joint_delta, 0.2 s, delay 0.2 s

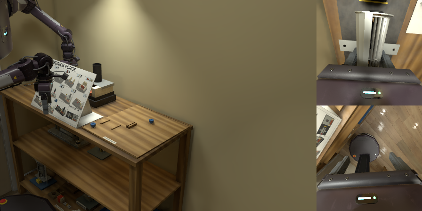R joints -22 8 -24 133 -6 -109 30, 288 -106 187, 0 0 -100, 0 -100 0, 110. L joints 83 82 -125 79 -48 6 40, 342 571 89, 0 0 -100, -77 -64 0, 58. Torso joints 929. Base. Camera 488 -1410 776, 21 89 -41, 98 -21 6

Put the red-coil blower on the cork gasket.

R499500500500500500500500 L492495499495509503503490 B500500500
